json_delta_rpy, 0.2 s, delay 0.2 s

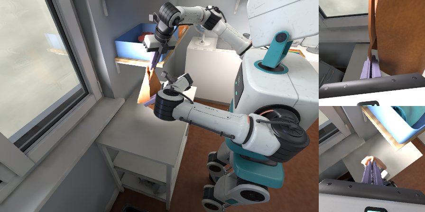R 529 -65 1186, 38 -20 -90, -67 -74 -12, 4. L 561 -23 974, 77 17 -62, 21 -98 0, 3. Base. Camera 254 578 1545, 27 -70 -66, -94 -34 -2

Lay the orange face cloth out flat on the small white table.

{"right": {"position": {"x": 1.3, "y": 0.7, "z": -1.9}, "rotation": {"roll": -3.4, "pitch": 0.1, "yaw": 6.5}, "grip": 0.00}, "left": {"position": {"x": -3.2, "y": 17.2, "z": 9.9}, "rotation": {"roll": 0.0, "pitch": 0.9, "yaw": -6.9}, "grip": 0.00}}
